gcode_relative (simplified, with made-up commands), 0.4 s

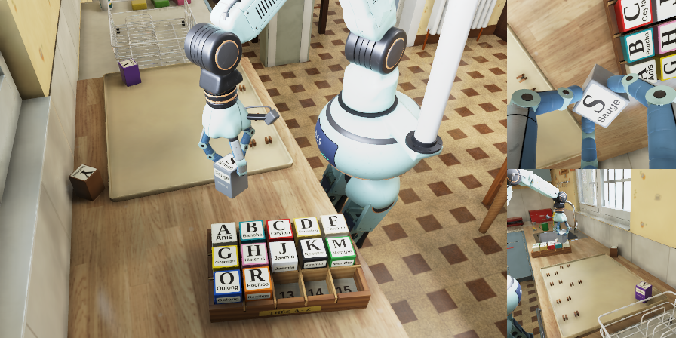R 438 253 186, -10 3 -99, 84 54 -7, 40, tips 0 -20 142, 30 11 145, -30 12 145. Base. Camera 575 886 764, -20 -70 -68, -96 27 0

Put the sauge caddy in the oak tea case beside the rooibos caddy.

G91 G1 X-22.3 Y110.2 Z-0.9 A1.9 B-0.9 C32.3 S25.3
M100 (index) -1.1 0.3 0.0
